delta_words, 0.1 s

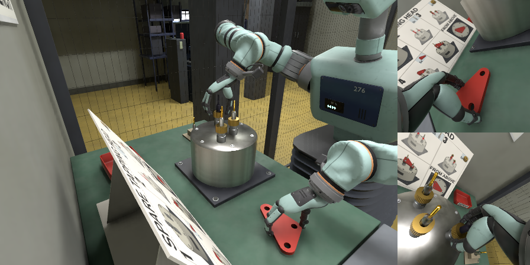R 53 243 628, 2 100 -1, -100 2 -2, 36, tips 13 15 104, 18 64 105, 3 64 105. L 184 413 347, 0 100 3, 99 0 12, 64, tips 13 -3 105, 18 -79 105, 4 -79 106. Base. Camera 429, -1 44 90, 100 3 0

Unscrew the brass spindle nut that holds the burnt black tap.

R near 1 tipaway 1 cw 26 tipleft 1t500500500i500500500m500500500 L up 1 tipaway 0 close 15t502466495i500522500m500511500 B500500500
